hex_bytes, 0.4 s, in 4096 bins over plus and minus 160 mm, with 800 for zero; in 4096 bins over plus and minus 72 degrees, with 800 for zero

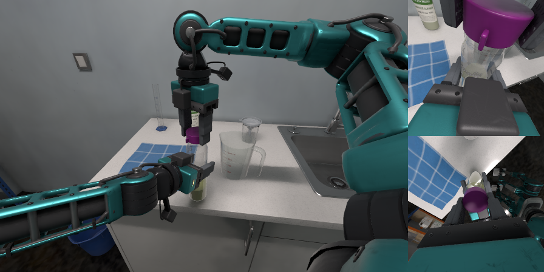R -21 199 346, 0 100 0, 75 0 -66, 51. L -11 302 363, 50 35 80, 85 1 -53, 58. Camera 440, 0 51 86, 100 0 0

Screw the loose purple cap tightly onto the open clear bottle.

8037FA7FC8027FD8CC8EC8008008008008008007B8
